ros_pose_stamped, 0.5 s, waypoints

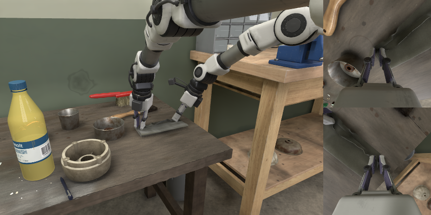R 761 29 22, 38 30 -87, 69 -72 5, 11. L 762 192 22, 24 0 -97, -69 -71 -17, 11. Camera 58 449 386, 83 -41 -37, -44 -90 0
right_pose: {position: {x: 0.7609, y: 0.0286, z: 0.0218}, orientation: {x: -0.895, y: -0.369, z: -0.241, w: 0.069}}
right_gripper: {position: 0.0107}
left_pose: {position: {x: 0.7623, y: 0.1916, z: 0.0222}, orientation: {x: -0.917, y: 0.380, z: -0.113, w: 0.045}}
left_gripper: {position: 0.0110}

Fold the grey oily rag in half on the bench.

right_pose: {position: {x: 0.7759, y: 0.0143, z: 0.0288}, orientation: {x: -0.894, y: -0.369, z: -0.244, w: 0.070}}
right_gripper: {position: 0.0215}
left_pose: {position: {x: 0.7772, y: 0.2063, z: 0.0292}, orientation: {x: -0.917, y: 0.380, z: -0.113, w: 0.044}}
left_gripper: {position: 0.0224}
